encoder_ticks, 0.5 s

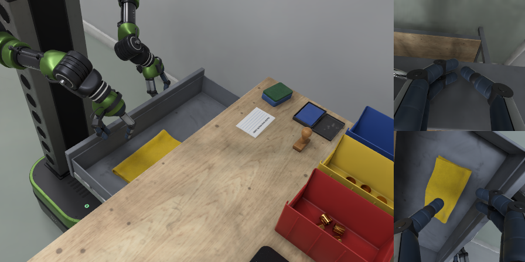R joints -12 -21 122 18 -57 156, 404 -118 922, 10 7 -99, -84 -52 -12, 48, tips 0 -33 146, 12 32 147, -12 32 147. L joints -43 -36 106 -46 -86 -27, 270 211 790, 46 0 -89, 0 100 0, 3, tips 0 10 146, 12 -10 147, -12 -9 147. Torso joints 726. Camera 1001 -556 1706, -40 57 -72, 75 65 10
1916,1813,3437,2252,1394,3826,48,0,-33,146,12,32,147,-12,32,147,1562,1638,3251,1529,1073,1743,3,0,10,146,12,-10,147,-12,-9,147,726

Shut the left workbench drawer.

1916,1813,3437,2253,1394,3826,48,0,-33,146,12,33,147,-12,32,147,1577,1638,3247,1521,1088,1740,4,0,11,146,12,-10,147,-12,-10,147,726
